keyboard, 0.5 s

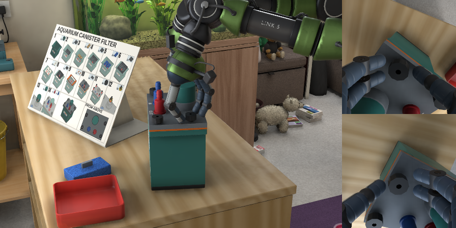R 26 460 1232, 4 99 -15, 62 -14 -78, 34, tips 0 -25 145, 12 26 147, -12 25 147. L 36 463 1056, 8 99 12, -81 14 -57, 33, tips 0 26 145, 12 -25 147, -12 -24 147. Base. Camera 672, -1 40 92, 100 2 0

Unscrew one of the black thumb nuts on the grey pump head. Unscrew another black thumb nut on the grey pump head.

R> f1 e28 thumb 0 -1 0 L> a3 w1 e27
